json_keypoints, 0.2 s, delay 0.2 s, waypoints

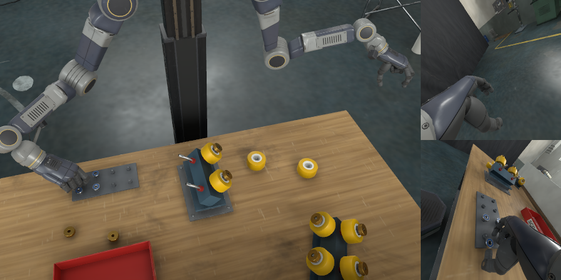R 363 -448 6, 3 6 -100, 44 89 6, 19, tips 17 23 106, 17 71 108, 6 43 74, -10 40 66, -21 39 60. L 266 698 81, 19 16 -97, -49 -84 -23, 62, tips 15 -8 124, 24 -85 125, 6 -85 125, -10 -40 67, -21 -39 59. Base. Camera 1009 -188 870, -63 16 -76, 26 97 0
{"right": {"points": [359.0, -454.6, 125.5, 353.9, -465.3, 4.4, 371.3, -430.3, 6.9], "thumb": [16.8, 23.0, 106.1], "index": [16.8, 70.8, 107.8], "middle": [6.4, 43.4, 74.3], "ring": [-10.2, 40.3, 65.8], "little": [-21.4, 39.1, 59.7]}, "left": {"points": [243.6, 678.2, 197.2, 245.7, 663.4, 71.4, 285.9, 731.7, 90.4], "thumb": [14.9, -8.3, 124.2], "index": [23.7, -84.7, 125.1], "middle": [6.2, -85.0, 124.8], "ring": [-9.6, -39.8, 66.5], "little": [-21.0, -39.4, 59.3]}, "base": [0.0, 0.0, 0.000]}

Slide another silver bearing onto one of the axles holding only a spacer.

{"right": {"points": [358.0, -454.9, 121.7, 351.8, -465.3, 0.7, 369.4, -430.5, 3.2], "index": [16.9, 70.8, 107.7], "middle": [6.5, 43.4, 73.8], "ring": [-10.2, 40.2, 65.7], "little": [-21.2, 39.3, 59.4]}, "left": {"points": [243.5, 678.9, 196.7, 245.8, 664.3, 70.9, 285.8, 732.2, 89.8], "thumb": [14.9, -8.8, 124.2], "index": [23.7, -84.1, 125.1], "middle": [6.1, -85.2, 124.8], "ring": [-9.7, -40.3, 66.1], "little": [-20.9, -39.3, 59.3]}, "base": [0.0, -0.3, 0.000]}
